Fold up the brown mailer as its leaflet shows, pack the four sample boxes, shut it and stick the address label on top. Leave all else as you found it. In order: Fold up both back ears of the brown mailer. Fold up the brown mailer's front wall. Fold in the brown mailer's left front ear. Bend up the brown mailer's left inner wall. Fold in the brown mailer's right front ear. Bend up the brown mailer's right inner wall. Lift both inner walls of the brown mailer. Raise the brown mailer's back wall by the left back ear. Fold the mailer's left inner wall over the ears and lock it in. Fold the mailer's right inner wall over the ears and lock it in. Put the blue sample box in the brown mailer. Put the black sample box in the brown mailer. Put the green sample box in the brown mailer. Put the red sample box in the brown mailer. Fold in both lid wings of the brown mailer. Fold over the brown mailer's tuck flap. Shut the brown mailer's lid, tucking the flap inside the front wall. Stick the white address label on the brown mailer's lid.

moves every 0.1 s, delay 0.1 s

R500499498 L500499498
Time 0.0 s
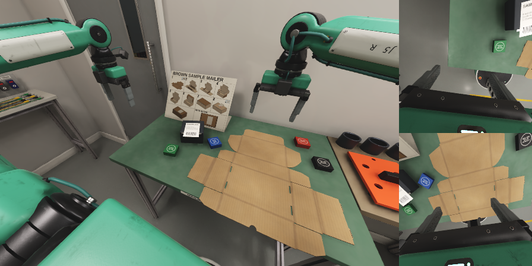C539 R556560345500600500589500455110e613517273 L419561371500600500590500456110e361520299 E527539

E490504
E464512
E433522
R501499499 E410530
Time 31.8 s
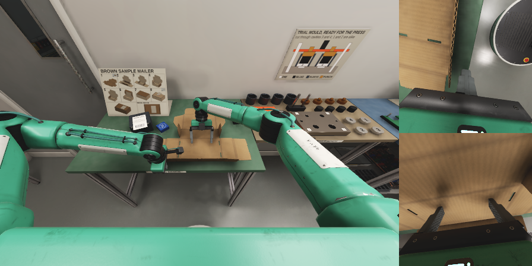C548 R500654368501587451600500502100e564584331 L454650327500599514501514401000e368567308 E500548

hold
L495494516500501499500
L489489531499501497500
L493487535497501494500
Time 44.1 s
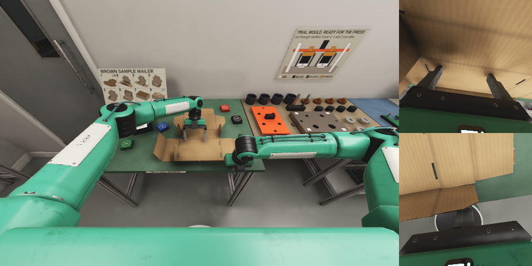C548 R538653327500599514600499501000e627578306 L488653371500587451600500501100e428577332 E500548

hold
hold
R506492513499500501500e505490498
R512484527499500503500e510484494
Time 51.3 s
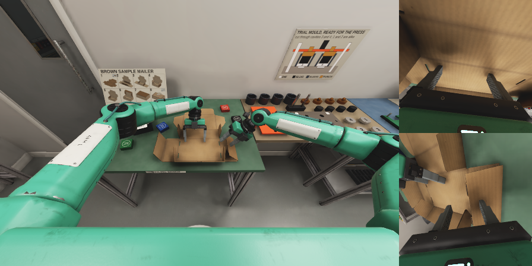C548 R531642358443582500582557501060e632581299 L488653371500587450600501500100e429578332 E500548

R495506499
R499501499500500499500
R508491499500500494500
R518483499500500489500 L499509495
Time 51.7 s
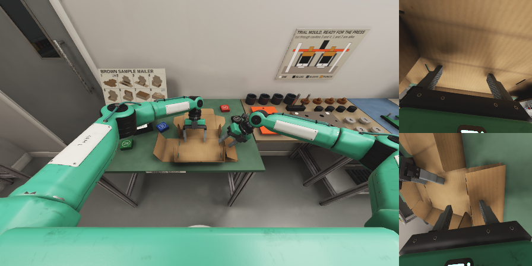C548 R530644358444583500583556502060e631582300 L488653370500587450600501500100e429578332 E500548

R529483500500500485500e505475502 L498497495501499499500
R535488501500500484500 L496482495503499499491
R534492500500500483500 L493463498507499499500
R528493498500500483500 L489452500511499498490e469465501
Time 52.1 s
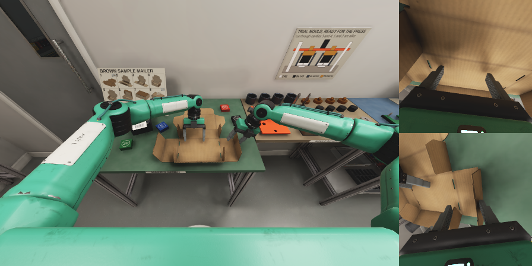C548 R543638358463593500593537501060e633572299 L487648369500588453600500501091e424575331 E500548

R521489498501500483500 L479456497513499497500
R514486499500500485500 L467466493513499498493
R507490500500500491500 L458478491513499498500
L453486489512499498492
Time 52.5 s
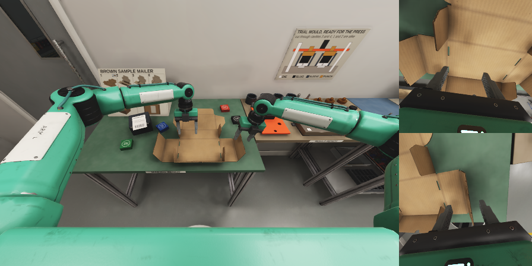C548 R551633358483599500599517501060e633567301 L478632368503596471600497502077e406562329 E500548

L451491487512499498500e443488474
R500499499 L451493487513499498493e446489471
L452498486513500498500e449494468
L454504486512500498500e454500467
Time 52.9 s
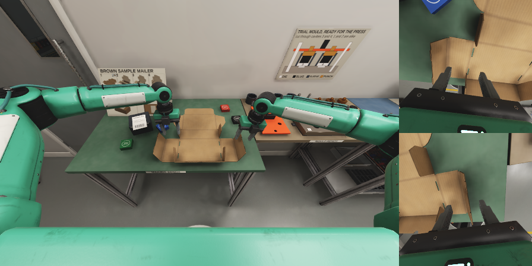C548 R552633358484599500599516501060e633566301 L457628363507599490600494502062e381556318 E500548

L460509486508500498500e461504469
L468511487504500499500e474505477
L482508492
L494503497
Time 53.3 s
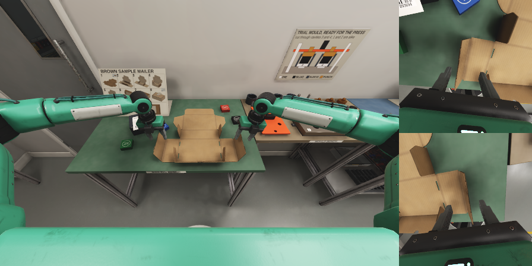C548 R552633358485599500599515501060e633566302 L442632357509600500600491501062e365556305 E500548

hold
hold
hold
hold
R500500498 L499500498
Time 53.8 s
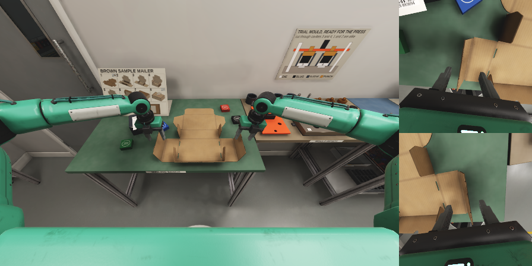C548 R552633358485599500599515501060e633566302 L442632357508600500600492501062e364556304 E500548

R500500498
hold
hold
R496512498500500495500 L502512499501500502500
R492526498500500490487 L503526499501500505486
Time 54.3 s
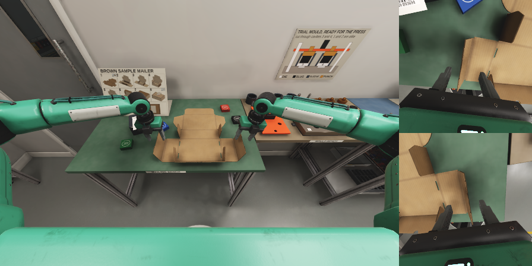C548 R552633358485599500599515501060e633566302 L442632357508600500600492501062e363556304 E500548

R491536499500500489500 L504537499500500506500
R493537500500500490492e479511518 L505537500500500505482
R495532498e483511513 L505532499500500503500
R497523498501500498500e491510506 L504523499
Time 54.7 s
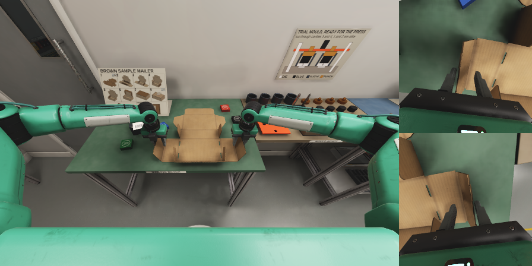C548 R549647358499600500600501501040e625570308 L443646357501600500600499501040e369562309 E500548

R499513498e495507503 L502512498
R499504499 L501504498
hold
R500499499500500500460 L500499499500500500460
